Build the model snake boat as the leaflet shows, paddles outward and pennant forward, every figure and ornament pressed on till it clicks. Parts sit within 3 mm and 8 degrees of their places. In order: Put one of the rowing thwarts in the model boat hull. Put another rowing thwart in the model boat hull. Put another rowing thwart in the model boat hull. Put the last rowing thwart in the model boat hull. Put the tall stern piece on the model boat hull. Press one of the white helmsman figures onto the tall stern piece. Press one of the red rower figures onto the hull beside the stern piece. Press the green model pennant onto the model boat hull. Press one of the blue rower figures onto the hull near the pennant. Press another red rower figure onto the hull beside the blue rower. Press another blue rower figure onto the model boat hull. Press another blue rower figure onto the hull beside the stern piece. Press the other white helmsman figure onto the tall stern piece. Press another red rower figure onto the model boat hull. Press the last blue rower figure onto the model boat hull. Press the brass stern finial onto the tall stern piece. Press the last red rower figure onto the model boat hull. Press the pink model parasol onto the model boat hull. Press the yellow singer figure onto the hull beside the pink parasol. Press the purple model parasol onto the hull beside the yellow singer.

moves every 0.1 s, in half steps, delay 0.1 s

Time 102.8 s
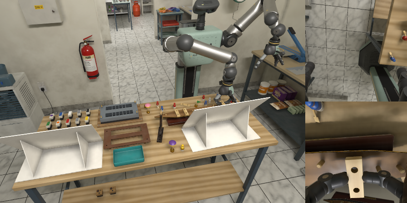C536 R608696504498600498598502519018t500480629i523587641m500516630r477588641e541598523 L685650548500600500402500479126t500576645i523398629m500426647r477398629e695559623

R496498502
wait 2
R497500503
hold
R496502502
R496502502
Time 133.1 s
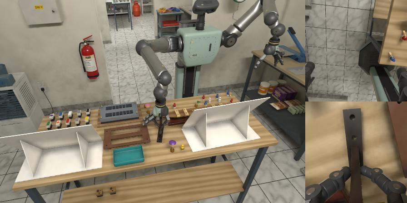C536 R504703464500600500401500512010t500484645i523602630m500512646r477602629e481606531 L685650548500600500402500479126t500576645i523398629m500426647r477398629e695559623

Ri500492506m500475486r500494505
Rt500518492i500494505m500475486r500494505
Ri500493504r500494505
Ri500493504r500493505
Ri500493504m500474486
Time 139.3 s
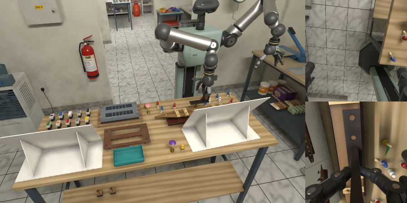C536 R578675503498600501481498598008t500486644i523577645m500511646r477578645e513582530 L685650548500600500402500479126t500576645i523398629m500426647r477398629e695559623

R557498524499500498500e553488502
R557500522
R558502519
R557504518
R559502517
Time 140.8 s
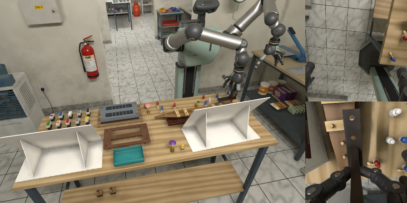C536 R625678514498600501481498598008t500486644i523577645m500511646r477578645e555585533 L685650548500600500402500479126t500576645i523398629m500426647r477398629e695559623

R508500503
hold
R499498503
hold
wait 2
R496498502
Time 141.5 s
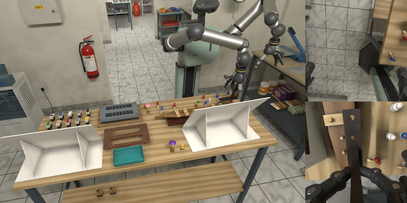C536 R626679514499600501481499598008t500486644i523577645m500511646r477578645e557586533 L685650548500600500402500479126t500576645i523398629m500426647r477398629e695559623

R494498500
hold
hold
hold
R503498501
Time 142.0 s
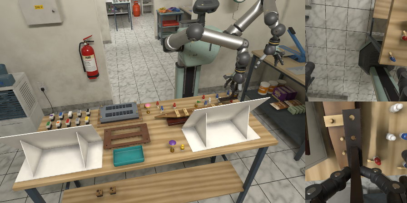C536 R626679514499600501481499598008t500486644i523577645m500511646r477578645e556586533 L685650548500600500402500479126t500576645i523398629m500426647r477398629e695559623

R506498500
R513498495
R522498491
R528500490
R530502488
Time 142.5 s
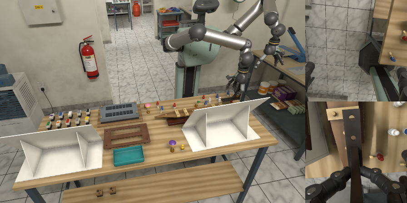C536 R631679512499600501481498598008t500486644i523577645m500511646r477578645e562587535 L685650548500600500402500479126t500576645i523398629m500426647r477398629e695559623

R526502489
R520504492
R513504495
R507506497
R502510499
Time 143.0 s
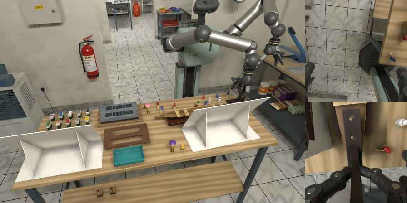C536 R637680509499600501481499598008t500486644i523577645m500511646r477578645e569590537 L685650548500600500402500479126t500576645i523398629m500426647r477398629e695559623

R499514503
R497510503502500499500
R496506502
R496502502500500500500
hold
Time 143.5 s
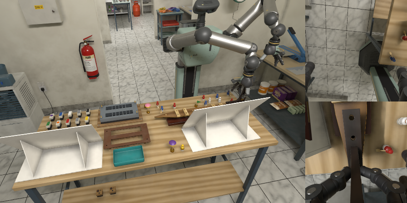C536 R637683509499600502481498598008t500486644i523577645m500511646r477578645e569592537 L685650548500600500402500479126t500576645i523398629m500426647r477398629e695559623

hold
hold
R496498500
hold
R498500501
R498502501
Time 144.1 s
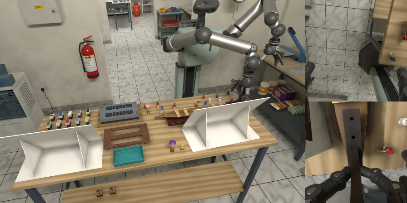C536 R637683509499600502481498598008t500486644i523577645m500511646r477578645e569592537 L685650548500600500402500479126t500576645i523398629m500426647r477398629e695559623

R496504502
R496506502
R496506502
R497506503
R497508503
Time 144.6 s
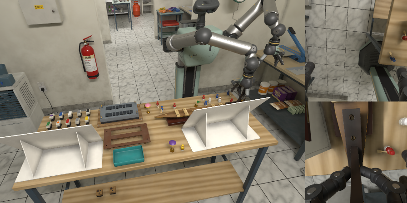C536 R637685509499600502481498598008t500486644i523577645m500511646r477578645e569593536 L685650548500600500402500479126t500576645i523398629m500426647r477398629e695559623

R496510502
R494510500
R492512501
R491512499
R491510499
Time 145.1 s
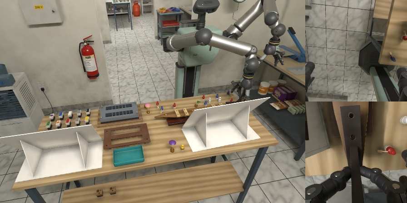C536 R638687509499600502481498598007t500486644i523577645m500511646r477578645e570594536 L685650548500600500402500479126t500576645i523398629m500426647r477398629e695559623

R492506501
R492506501
hold
hold
hold
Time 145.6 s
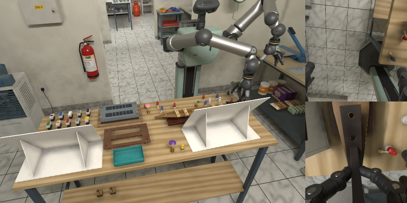C536 R638688509499600502481498598007t500487644i523577645m500511646r477578645e570595536 L685650548500600500402500479126t500576645i523398629m500426647r477398629e695559623

R489500500t500525486i500502499m500464478
Rt500522488i500501500m500468481
R491500499t500508497m500488495
Rt500499500i500499500m500500501
Rt500498500m500501500
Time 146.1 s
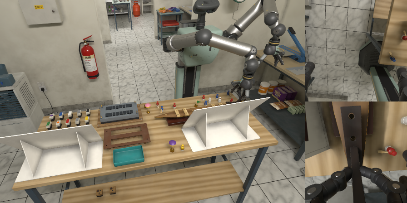C536 R638687509499600502481498598008t500487643i523578645m500512646r477578645e570594536 L685650548500600500402500479126t500576645i523398629m500426647r477398629e694559623

Rt500498500i500499500
Rt500499500m500499499
Rt500499500m500499499
hold
hold
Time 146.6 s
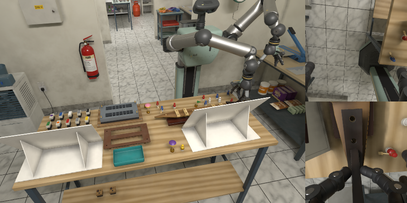C536 R637688509499600502481498598013t500484644i523577645m500514646r477578645e569595535 L685650548500600500402500479126t500576645i523398629m500426647r477398629e695559623

hold
hold
Rt500499500m500501500
Rt500495500i500508496m500505499r500508496
Rt500494501i500516491m500506500r500515491
Rr500516490
